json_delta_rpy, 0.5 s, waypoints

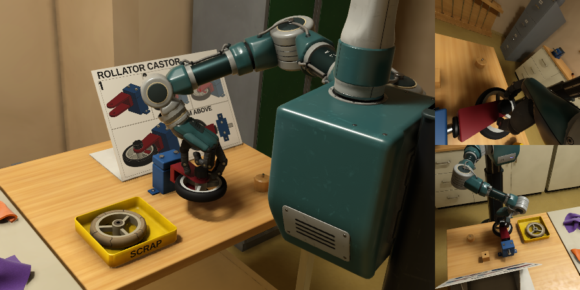R 478 -184 933, 0 0 -100, -84 -54 0, 47, tips 15 16 124, 24 78 125, 6 78 125, -10 40 66, -21 39 59. Base. Camera -225 675 1538, 55 -71 -44, -78 -63 5

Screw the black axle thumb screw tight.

{"arm": {"position": {"x": 0.4, "y": -0.3, "z": -0.5}, "rotation": {"roll": -0.4, "pitch": -0.2, "yaw": 7.5}, "grip": 0.46, "thumb": {"thumb_x": 0.0, "thumb_y": 4.0, "thumb_z": 0.0}, "index": {"index_x": 0.0, "index_y": -3.5, "index_z": 0.0}, "middle": {"middle_x": 0.0, "middle_y": -4.0, "middle_z": 0.0}, "ring": {"ring_x": 0.0, "ring_y": -0.1, "ring_z": -0.4}, "little": {"little_x": 0.2, "little_y": 0.0, "little_z": 0.0}}, "base": {"forward": -0.1, "left": 0.0, "turn_left": 0.0}}
